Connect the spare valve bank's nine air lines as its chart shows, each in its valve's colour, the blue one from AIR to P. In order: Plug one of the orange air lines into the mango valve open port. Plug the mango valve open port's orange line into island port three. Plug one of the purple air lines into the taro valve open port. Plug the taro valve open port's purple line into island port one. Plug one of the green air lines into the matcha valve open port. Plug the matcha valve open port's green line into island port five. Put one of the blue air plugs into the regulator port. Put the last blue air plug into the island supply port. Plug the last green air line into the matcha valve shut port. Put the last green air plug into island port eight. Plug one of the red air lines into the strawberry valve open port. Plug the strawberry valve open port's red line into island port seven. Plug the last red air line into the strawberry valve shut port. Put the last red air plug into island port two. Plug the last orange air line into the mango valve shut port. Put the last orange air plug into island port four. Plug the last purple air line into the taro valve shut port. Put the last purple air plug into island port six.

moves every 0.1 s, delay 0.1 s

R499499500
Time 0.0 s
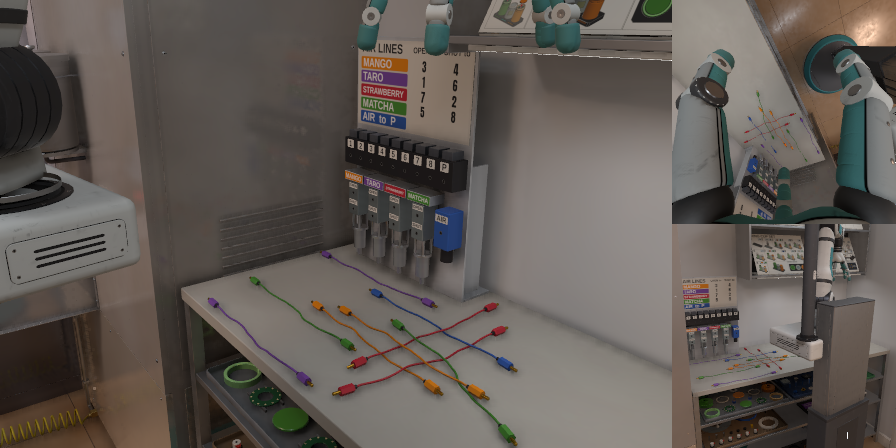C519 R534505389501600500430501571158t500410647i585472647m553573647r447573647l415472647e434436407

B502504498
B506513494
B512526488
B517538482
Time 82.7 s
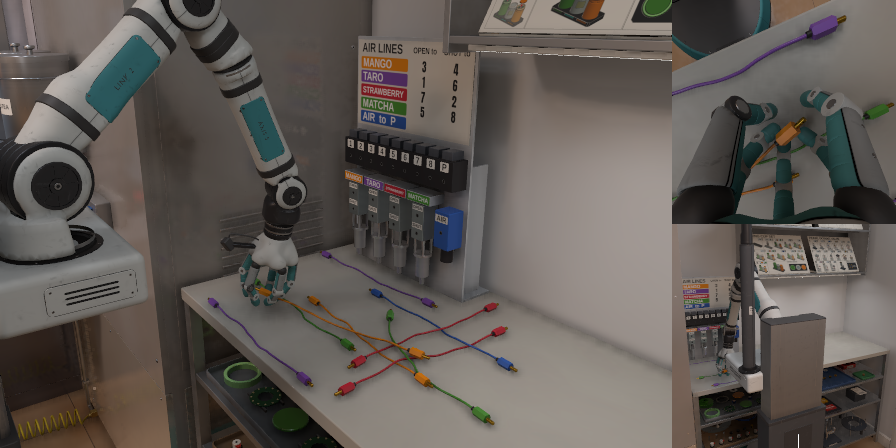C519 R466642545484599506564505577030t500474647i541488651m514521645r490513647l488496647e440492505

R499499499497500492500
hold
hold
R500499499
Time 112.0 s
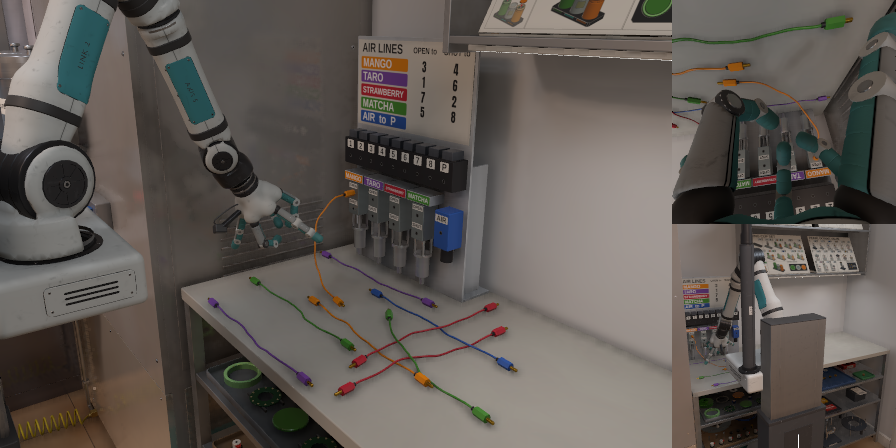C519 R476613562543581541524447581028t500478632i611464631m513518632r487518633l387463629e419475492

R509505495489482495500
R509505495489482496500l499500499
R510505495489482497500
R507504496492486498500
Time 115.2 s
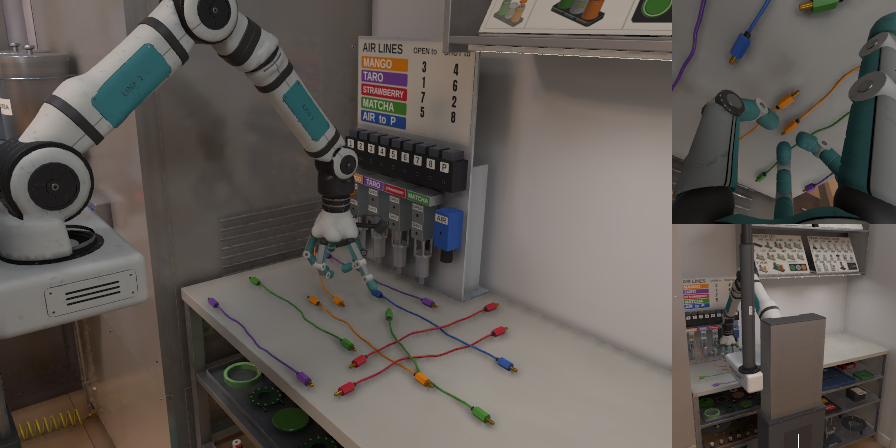C519 R504632553499600502409500459028t500478632i611464631m513518632r487518633l389464631e450498504

hold
hold
hold
R499514499
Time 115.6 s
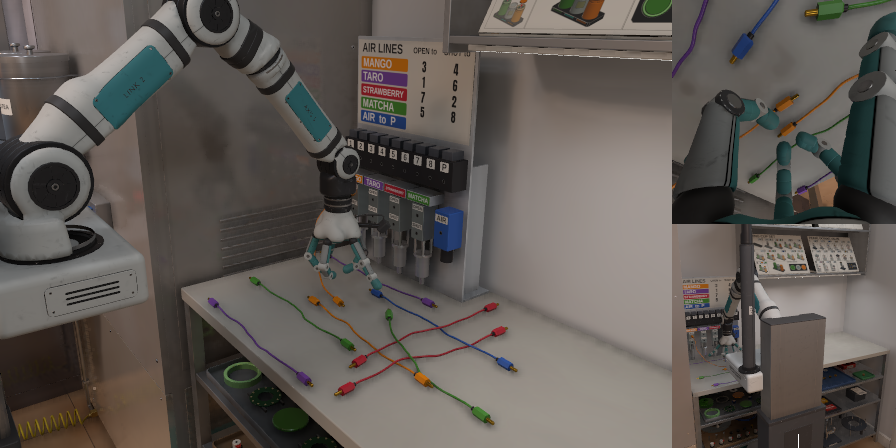C519 R505633552499600500411499455028t500478632i611464631m513518632r487518633l389464631e450499504

R500529498
R500535498
R500532498
R500523498
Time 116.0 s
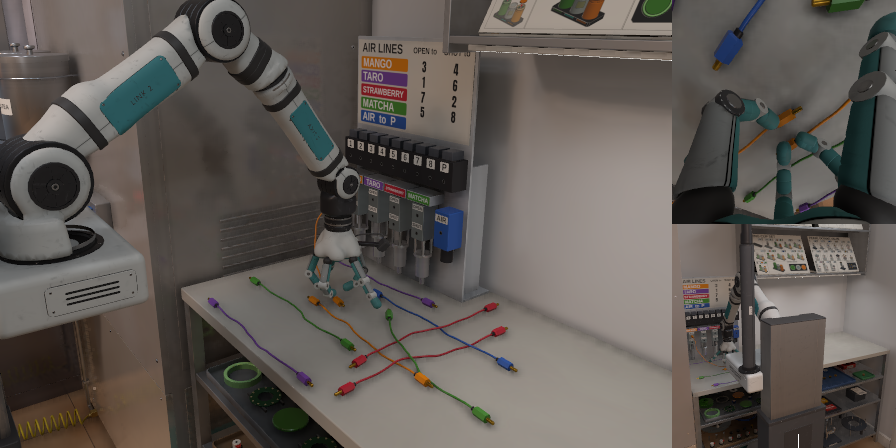C519 R505645552499600499411499455028t500478632i611464631m513518632r487518633l389464631e454505507

R500512498
R500504499
hold
hold
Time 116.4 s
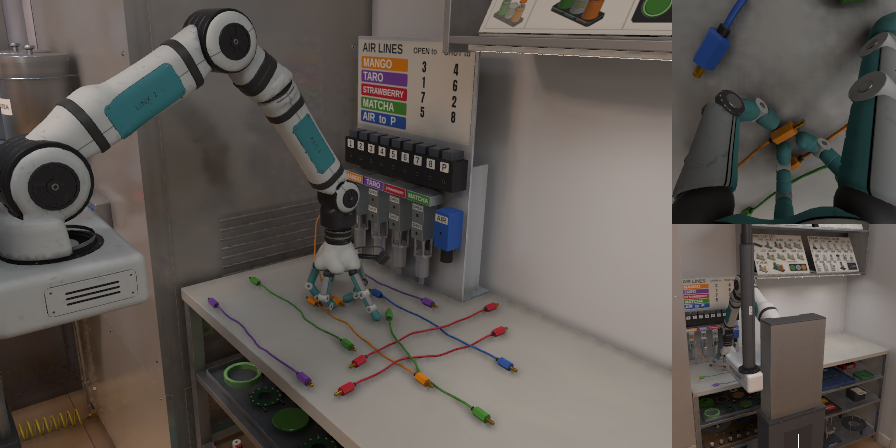C519 R505650552499600500411499455028t500478632i611464631m513518632r487518633l389464631e456509509

hold
Rt500503500i502499498m498497500r502497500
Rt500505500m497496500r503496500
Rr503496500
Rt500504500m497496500r503496500
Rt500504500m497496500r503496499
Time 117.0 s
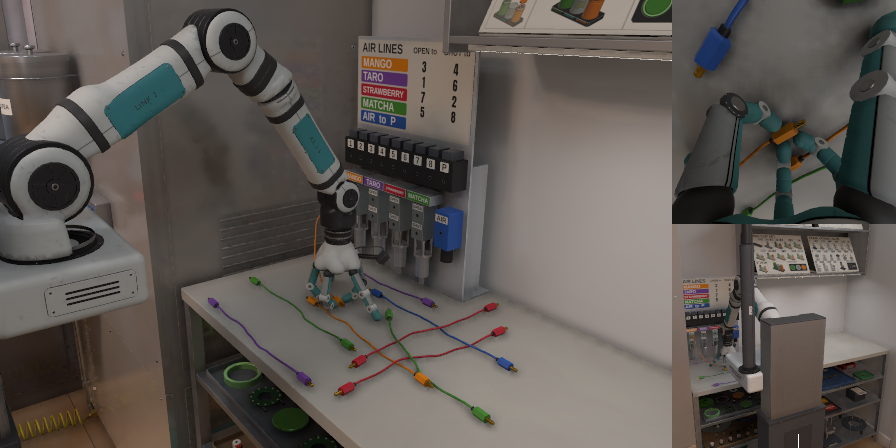C519 R505650552499600500411499455020t500482632i611464631m511515633r489514633l389464631e456509509

Rt500504500m497496500r503496499
Rt500503497m498497497r502497497l499499499
Rt500510491i499500501m494491491r506491491l501500501
Rt500517485i496501504m491486486r510486486l504501503
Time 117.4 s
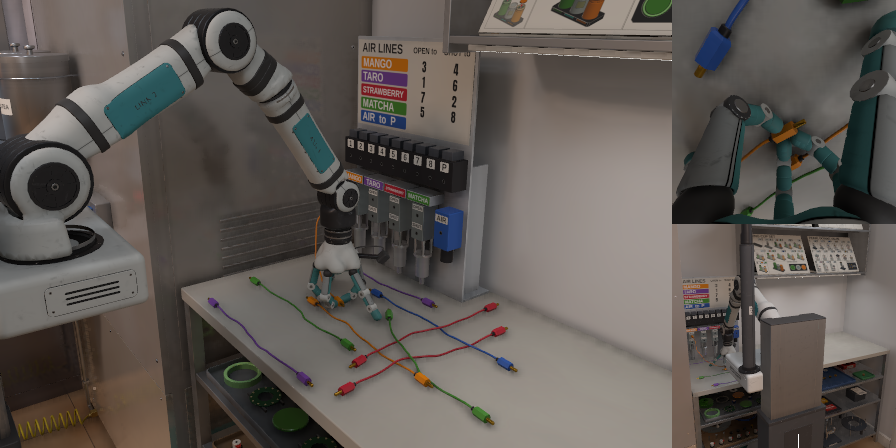C519 R505650552499600500411499455014t500484632i611464631m508512632r492512633l389464631e456509509

Rt500518484i493502506m491486487r510486486l507502506
R499497498t500518485i493502506r509486488l506502505
R499494498i493502505r509485487l506502505
R500490498501503500500t500516486i494502504m492485486l506502504
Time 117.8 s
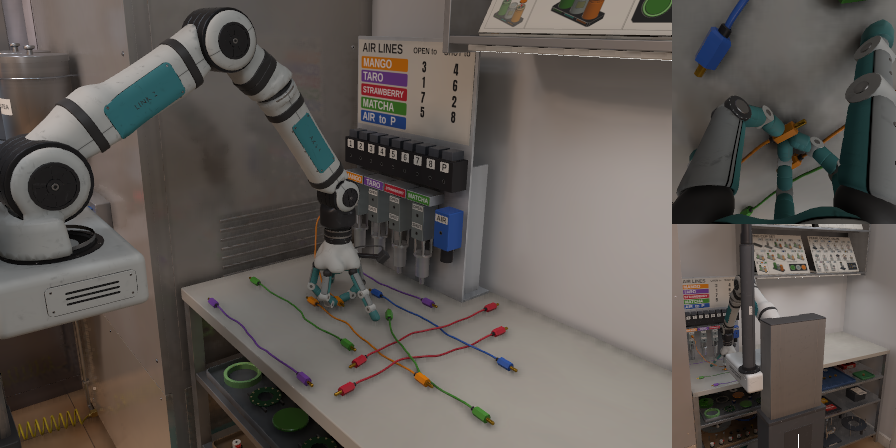C519 R505650552499600500411499455011t500487630i605465636m507512631r493512632l395466636e456509509

R502488497500508500500i496502503r508484486
R502487496500512500500i494502504l503501502
R502487496500514500500i494502504l506502503
R502489497500511500500
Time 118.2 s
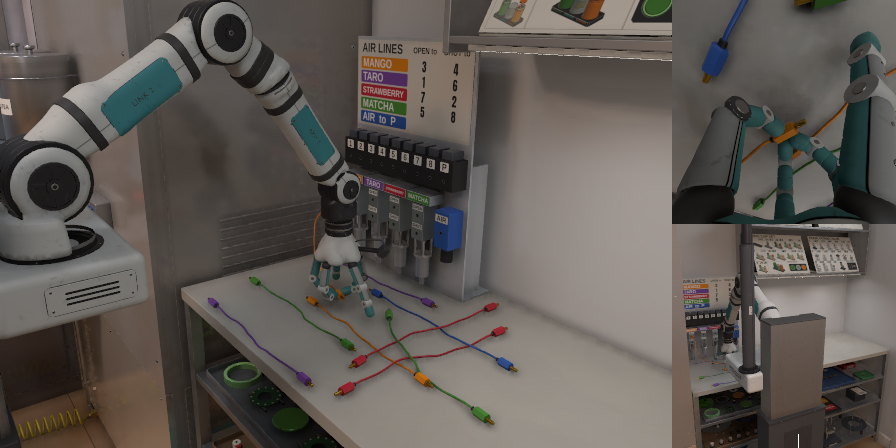C519 R506644551499600500405499470011t500487630i597468642m507512631r494512632l402468640e454505507

Rm493484486l505502503
Rl506502503
hold
hold
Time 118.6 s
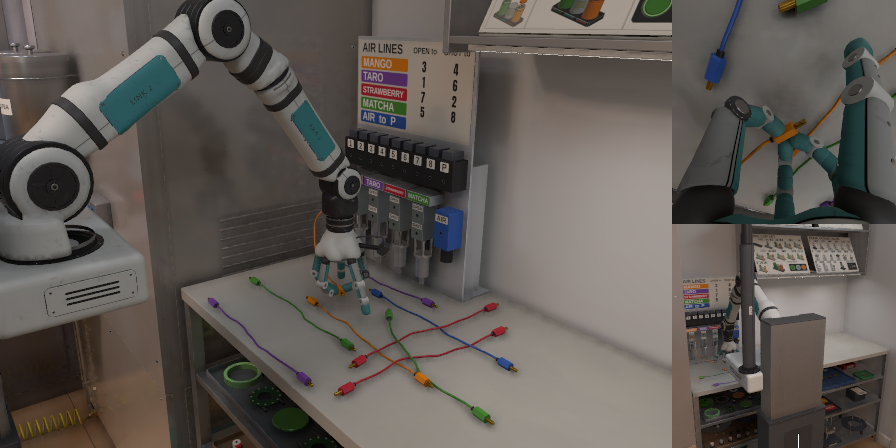C519 R506643551499600500403499474011t500487630i595469643m507512631r494512632l408470644e454505507

Ri498501501r507483486l504501501
Ri491503504l514505505
Ri481506508l519506506
Ri481506507l519506505
Ri482506506l519506504
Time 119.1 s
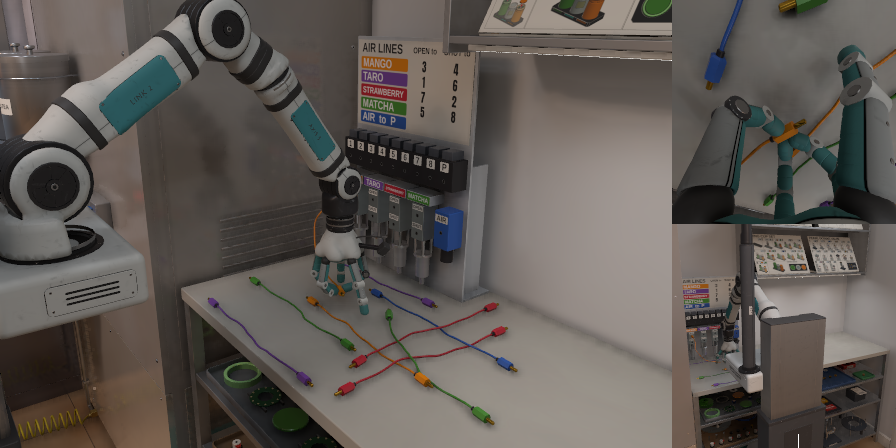C519 R506643551499600500403499474011t500487631i586472647m507512632r494511632l422475649e454505507

Ri486504503l519506502
Ri490503501l519506501
Ri493502500l519506500
Ri493502500l518506499
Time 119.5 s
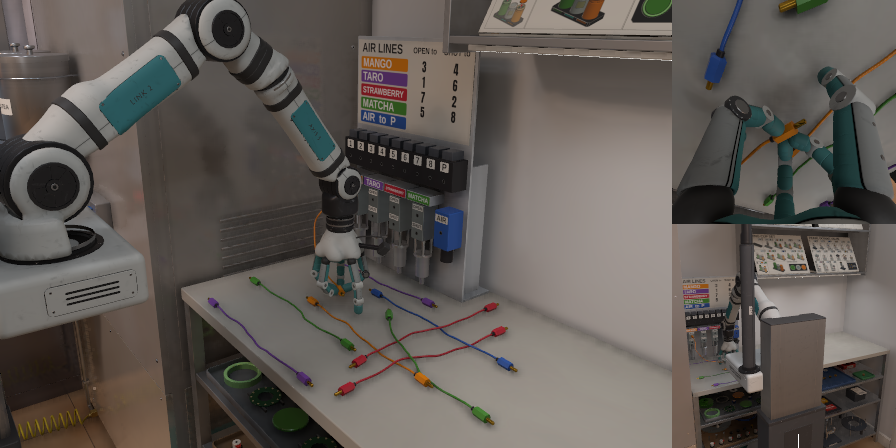C519 R506643551499600500404499474011t500487631i566478653m507512632r494511632l445482652e454505507

Rt500515487i493503499r507483485l517506498
hold
hold
Ri499500498r500499498l506502497
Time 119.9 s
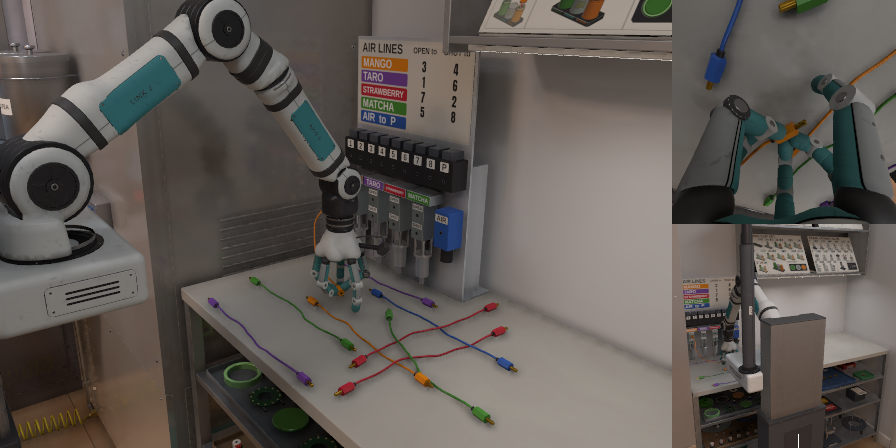C519 R506643551499600500404499474009t500490628i558481652m507512632r494512633l465489651e454505507

Ri493502498r495506499l510503500
Ri492502498r490510507l509503500
Ri491503498r488511508l509503500
Ri492502498l512504497
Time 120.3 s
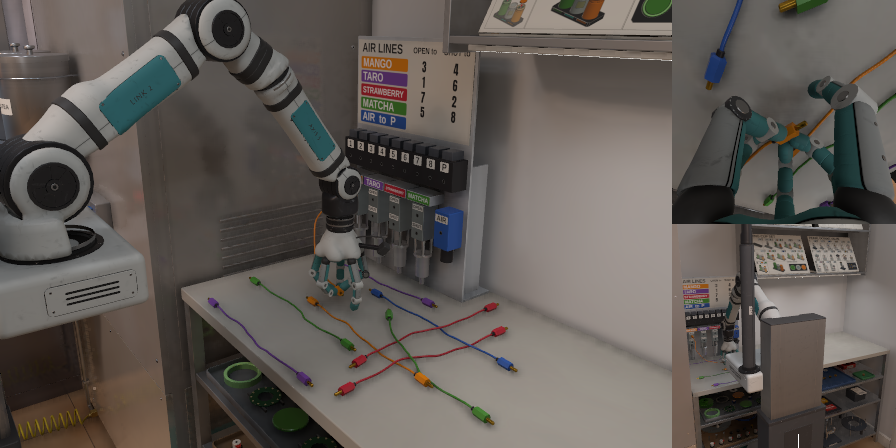C519 R506643551499600500404499474015t500492627i550484649m506513633r487519636l475492650e454505507

Rt500510491i494502498m493482484r497504504l512504497
Rr502500502l509503497
hold
hold
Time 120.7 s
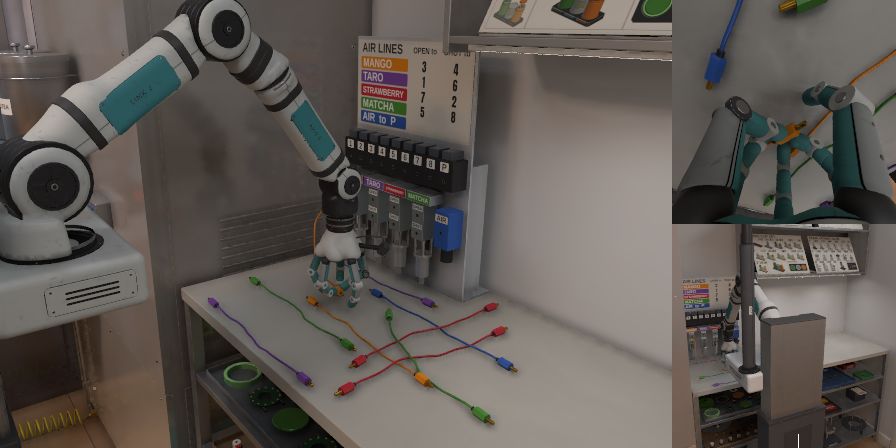C519 R506643551499600500404499474020t500492627i544486647m506513633r482525642l486496648e454505507

hold
Rr504493501l504501498
Rl506502497
Rr504493501l508502496
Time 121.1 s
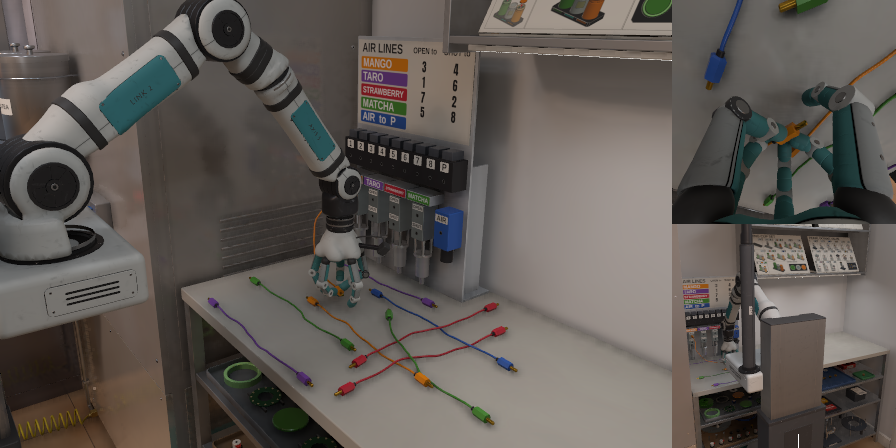C519 R506643551499600500404499474016t500492627i543486647m506513633r485521643l487496647e454505507

Rr505493501l509503496
Rr505493500l510503495
Rr504495501l511503495
hold
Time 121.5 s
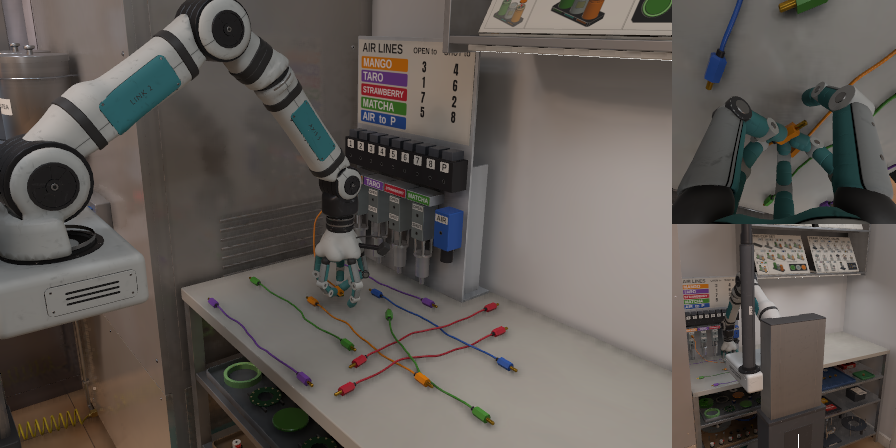C519 R506643551499600500404499474010t500492627i543486647m507513633r490513644l488496647e454505507

hold
hold
Rt500490512m505506499r498502502l500500498
Rt500488512m510510507r497503503
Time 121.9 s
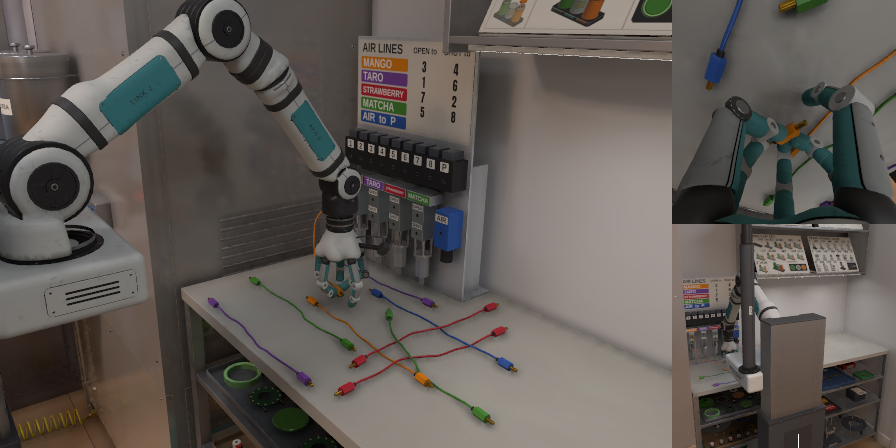C519 R506643551499600500404499474009t500492628i543486647m507513633r492512645l488496648e454505507

Rt500486513m512511508r496503504l500500498
Rt500487510m507507506r498501502l500500499
Rt500490509m499499503r501499499l500500501
Rt500495505m495494502r502498498
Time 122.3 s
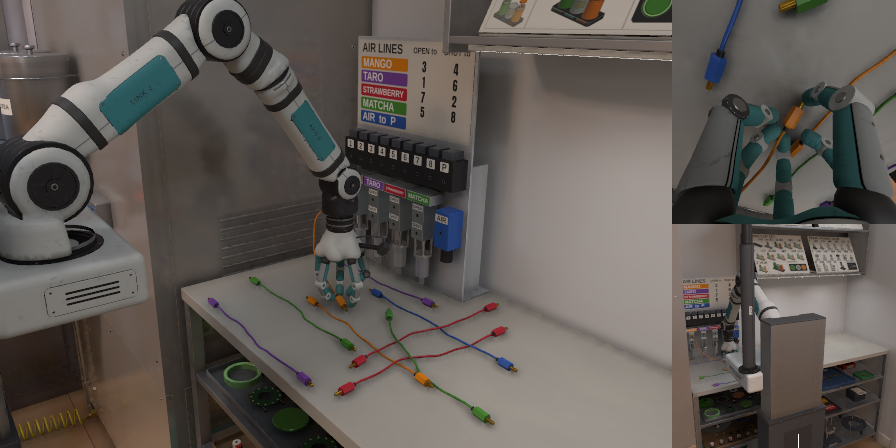C519 R506643551499600500404499474033t500475644i543486647m518523640r488515649l488496645e454505507

Rt500500501
Rt500502499m497496502r501499499
Rm499499503
Rm500501503
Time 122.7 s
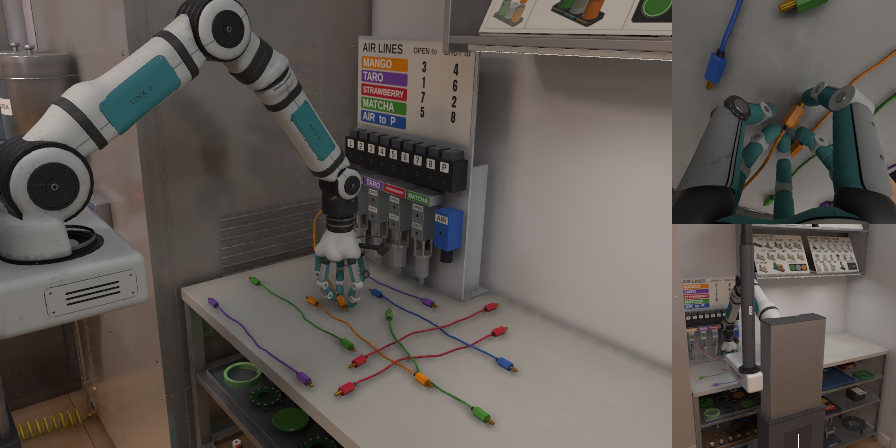C519 R506643551499600500404499474028t500473647i543486647m513518643r490513647l488496647e454505507

Rm501502503
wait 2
R500499499497500498500
R499499499494500496500
R498499500490500494500
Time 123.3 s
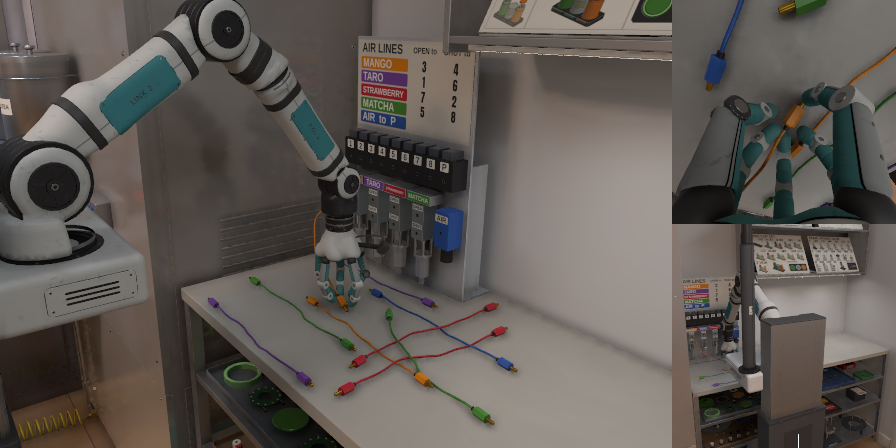C519 R506643551501600497403500474029t500473647i543486647m514520646r490513647l488496647e454505507

R498498500487500492500
R499498500486500491500
R500499500486500490500
R499499500486500490500
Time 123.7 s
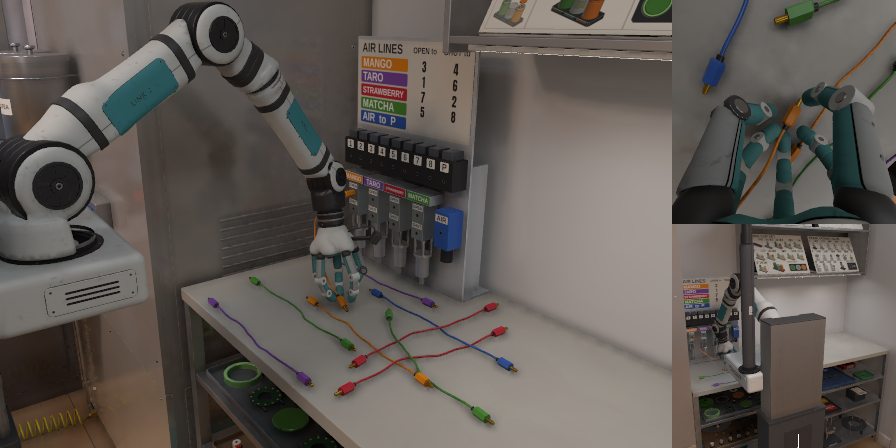C519 R506642551513597478404507473029t500473647i543486647m514520646r490513647l488496647e450507513

R499499501486500491500
R499499501486500491500
R499500500486500491500
R499500500488500491500
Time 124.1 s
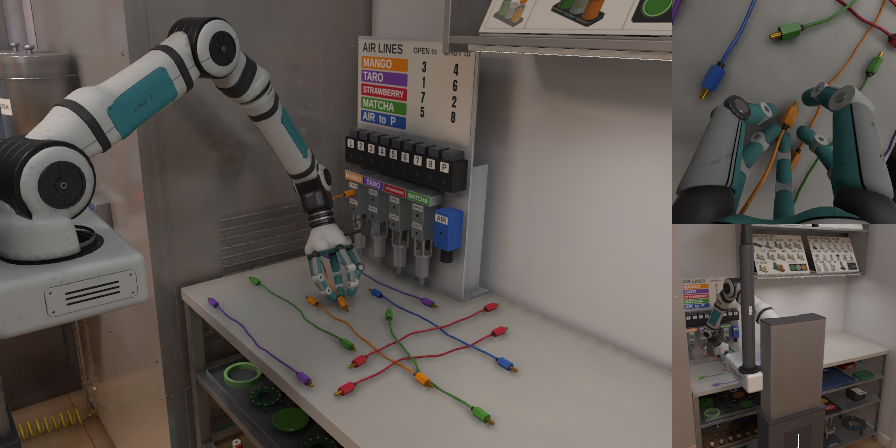C519 R506642551527586456406515471029t500473647i543486647m514520646r490513647l488496647e446515522

R499500500490500492500
R499499499491500494500
R499499499493499496500
hold
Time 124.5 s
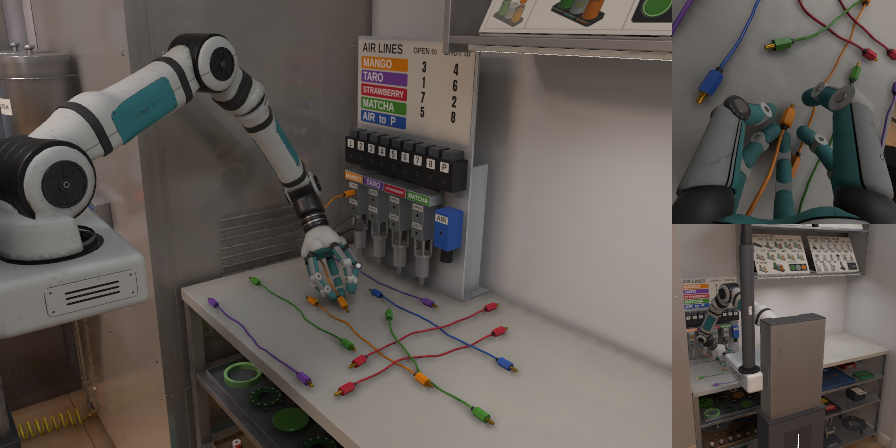C519 R506642551534577446407520469029t500473647i543486647m514520646r490513647l488496647e445519526

hold
hold
hold
Rt500513500i491503501m495493500
Ri492503502
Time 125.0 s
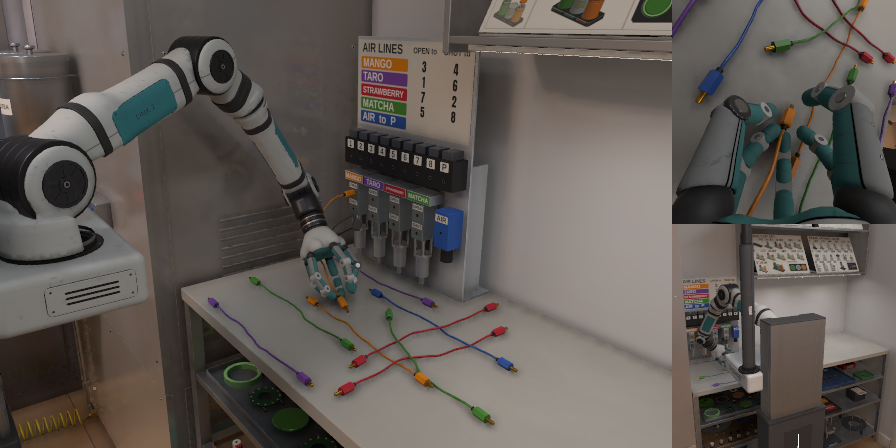C519 R506642551535576445407520468029t500474647i543486647m514520646r490513647l488496647e444520527

Ri492503502m495493500
Ri492503502m495493500
Ri492502501m495493499
Ri492502501m496494500
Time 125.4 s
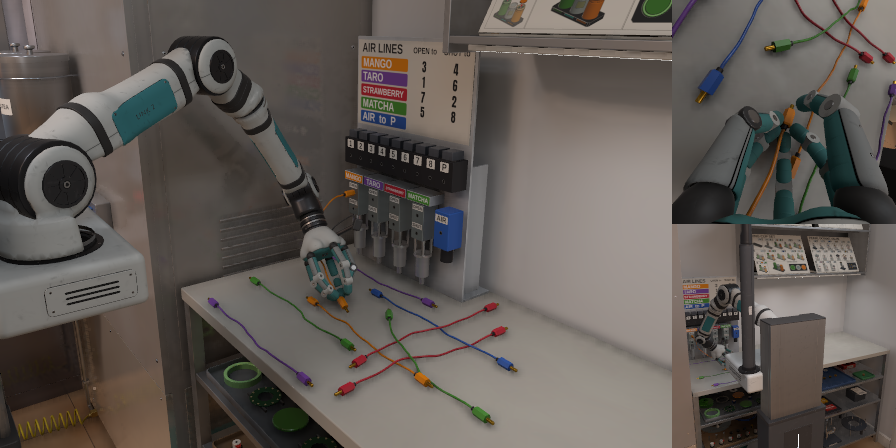C519 R506642551535576445407520468013t500486647i533489650m508511647r490513647l488496647e444520527

Ri492503500
Ri491503499
Ri489504498m498498499
Ri489504497m498497498
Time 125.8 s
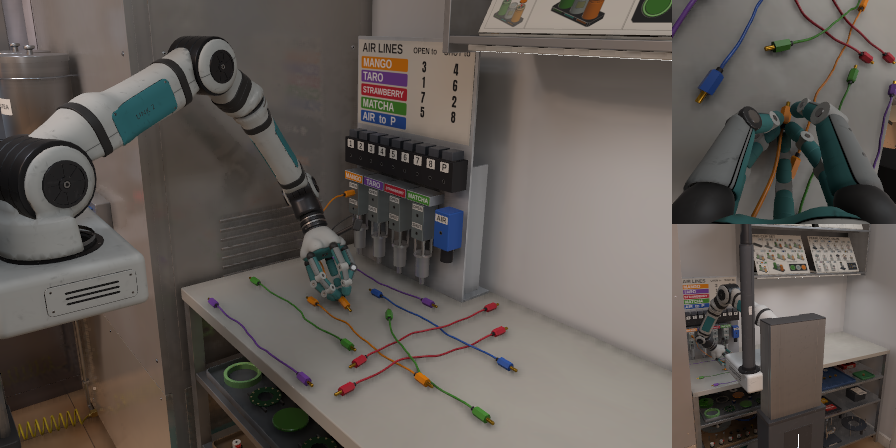C519 R506642551535576445407520468010t500486647i521493650m505507647r490513647l488496647e444520527

Ri488504497
Ri488504496m498497497
Rt500506500r505493499l510503496
Ri492503496m498497497r506492498
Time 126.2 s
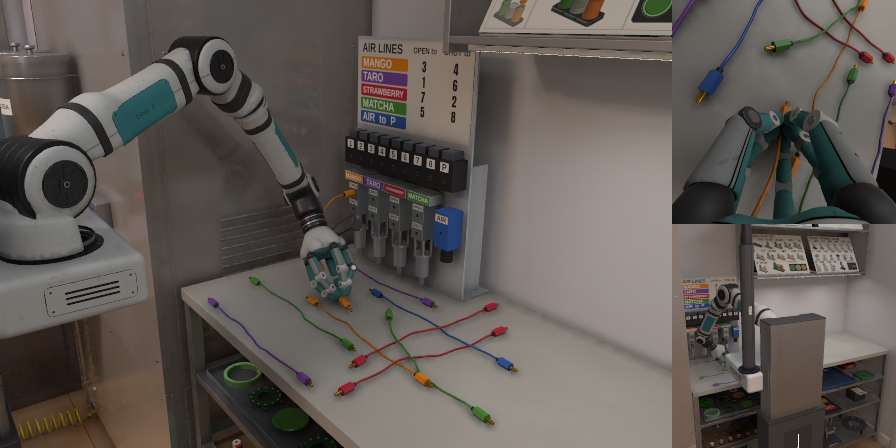C519 R506642551535576445407520468008t500486647i511496647m503506646r490513647l487496647e444520527

Rm499497498r506492497l510504496
Rr505493497l510504495
Rm500498499l507503496
hold
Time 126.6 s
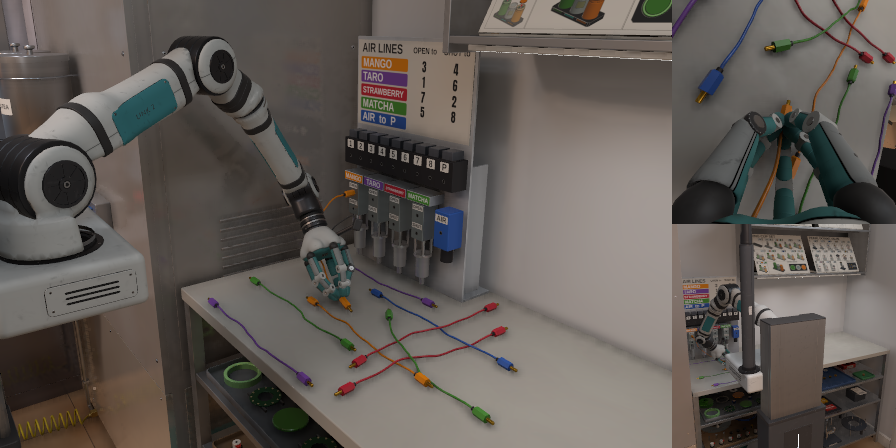C519 R506642551535576445407520468004t500489648i511497647m503506645r493510648l490496647e444520527

Rl506502496
hold
hold
Rl506503497
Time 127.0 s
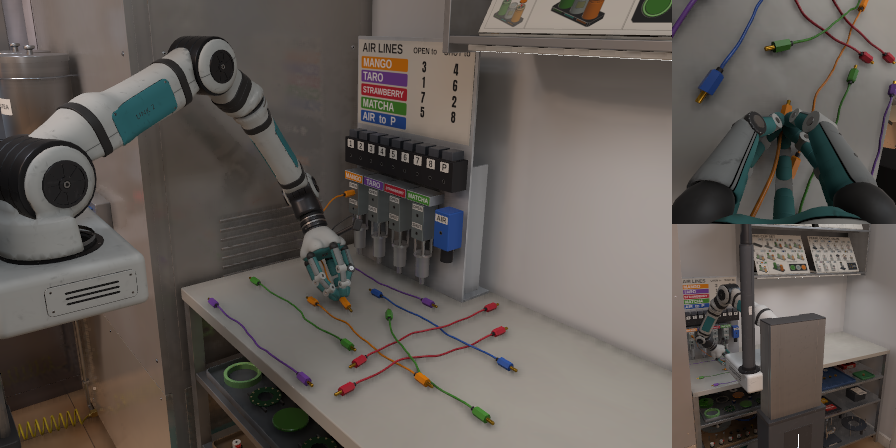C519 R506642551535576445407520468004t500489648i511497647m503506645r493510648l490496647e444520527

hold
hold
R497491502500497499500
R495482505499493497500
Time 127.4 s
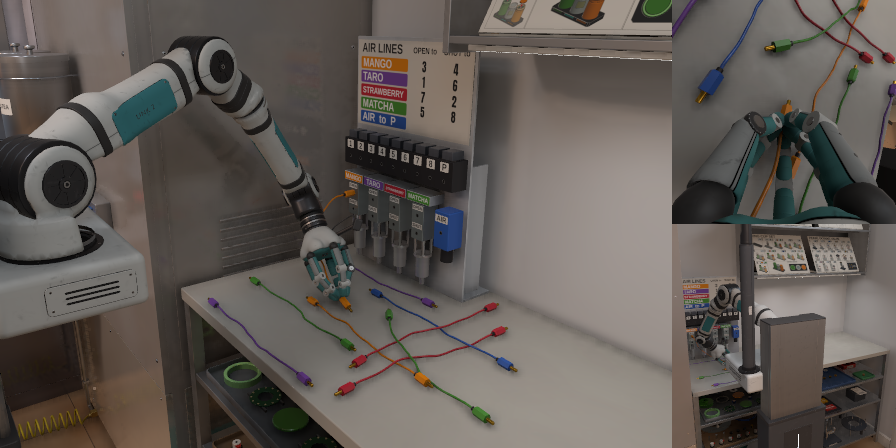C519 R506642551536576445408520467004t500489648i511497647m503506645r493510648l490496648e444520527

R493474507499488496500
R493470509499485495500
R495471510499484494500
R496476509498483494500
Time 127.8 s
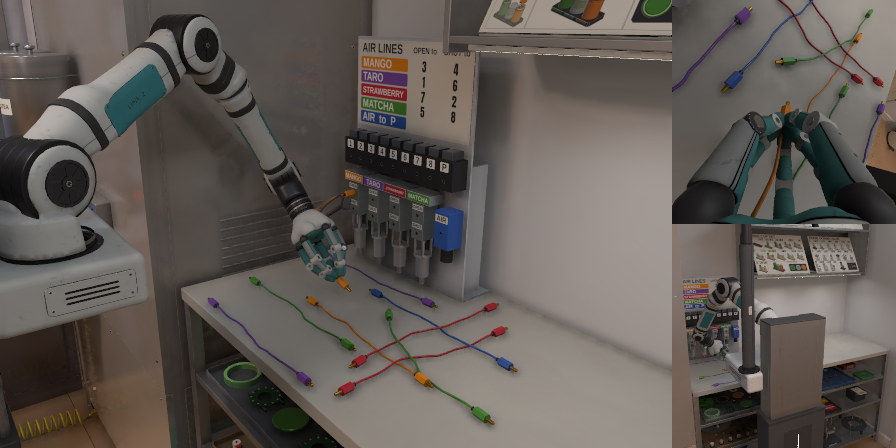C519 R504631555551572453417525450004t500489648i511497647m503506645r493510648l490496648e438511526

R497479508498483494500
R498480509499484495500
R499480508499484495500
R499480508498483495500
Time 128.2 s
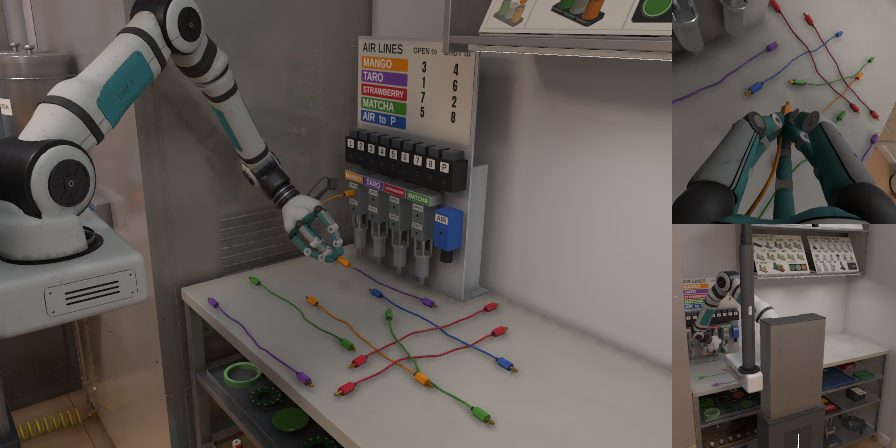C519 R503621560567566466435530431004t500489648i511497647m503506645r493510648l490496648e432503523

R499480509498483495500
R500479509499483495500
R500479509499483496500
R499479509499483496500
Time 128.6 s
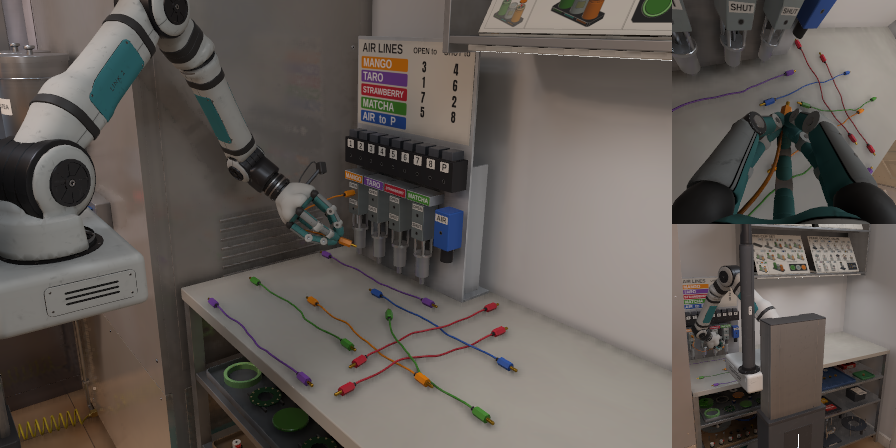C519 R503613565578560483457532415004t500489648i511497647m503506645r493510648l490496648e427496519

R499479510500483496500
R499478510500483496500
R500477510499483495500
R500477510499483495500
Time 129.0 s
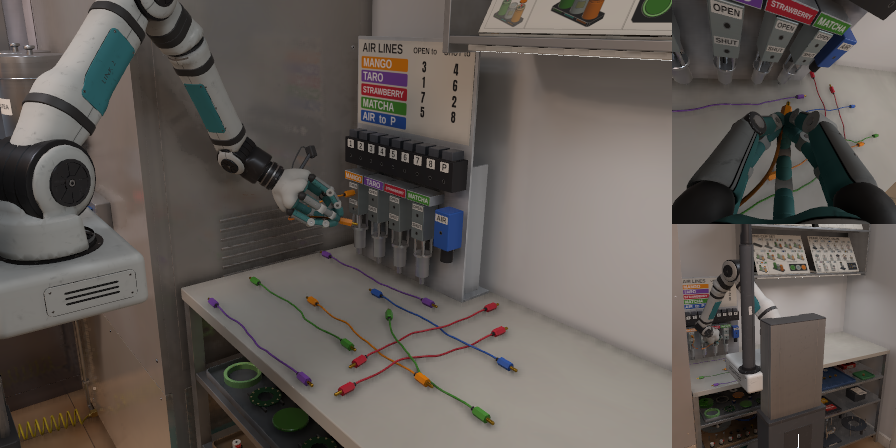C519 R503603571583555504482533407004t500489648i511497647m503506645r493510648l490496648e424489513

R500476511500483496500
R500476511500482496500
R500475511499483496500
R500475511499483495500
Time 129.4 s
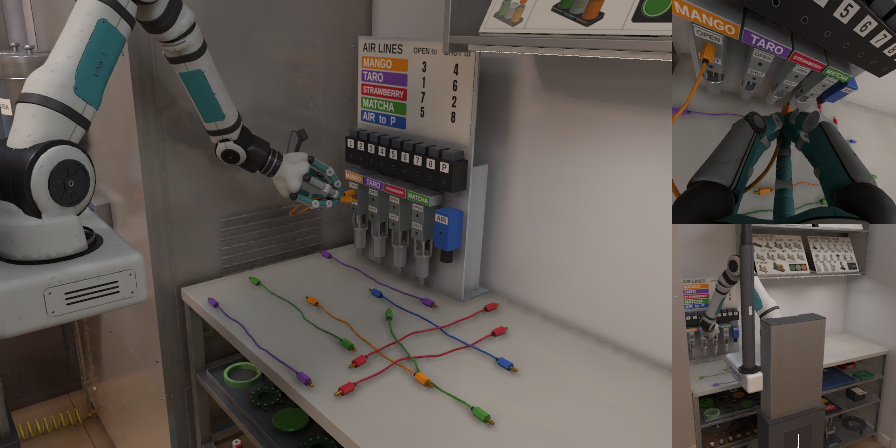C519 R503592578583549528513531406004t500489648i511497647m503506645r493510648l490496648e422482503

R501474513499483494500
R503474514498484494500
R507477516499486495500
R512481516500489496500
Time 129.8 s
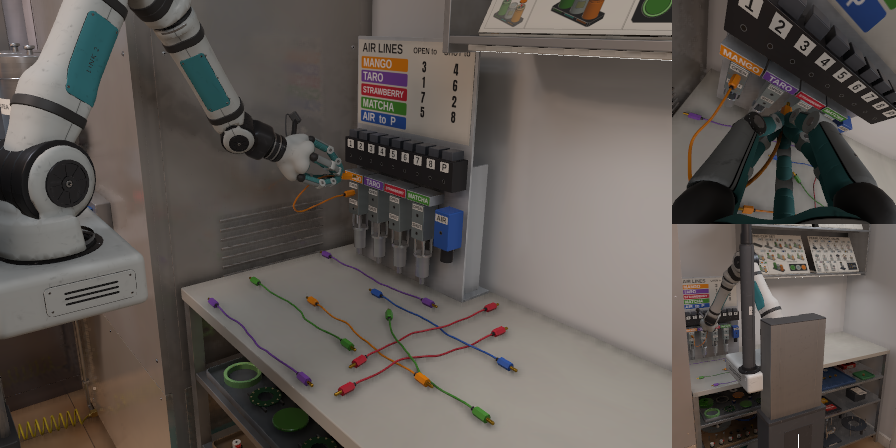C519 R504582584578544544535527410004t500489648i511497647m503506645r493510648l490496648e421479499

R515488515500494497500
R515496511501499498500
R509499505
hold
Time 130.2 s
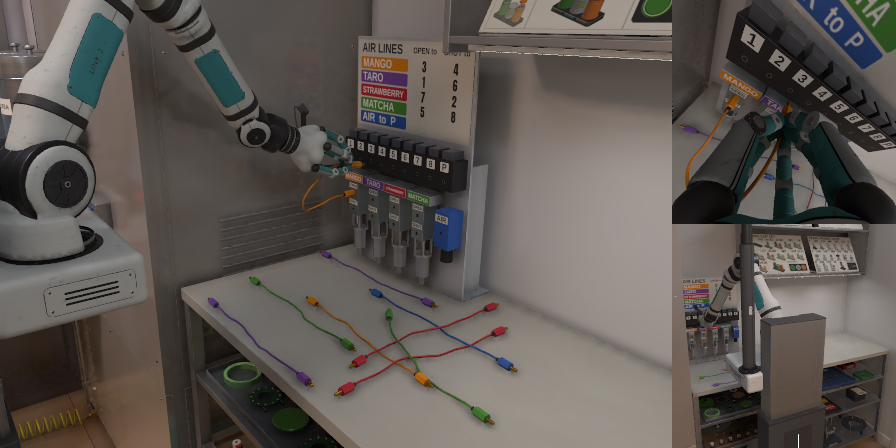C519 R510579591577541549542526413004t500489648i511497647m503506645r493510648l490496648e423480499

R499498498
hold
hold
R502501500502498497500
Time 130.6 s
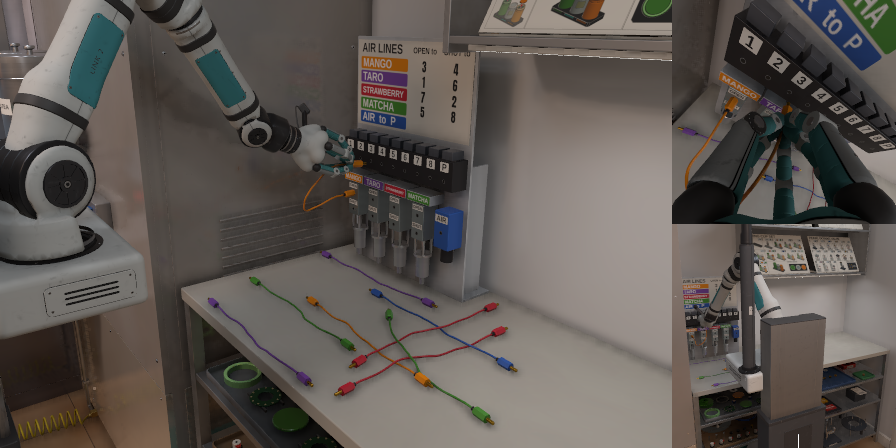C519 R510578591577541549542526413004t500489648i511497647m503506645r493510648l490496648e424480499

R504501502504496495500
R505502502504496495500
R505501502504496495500
R504500502503497497500
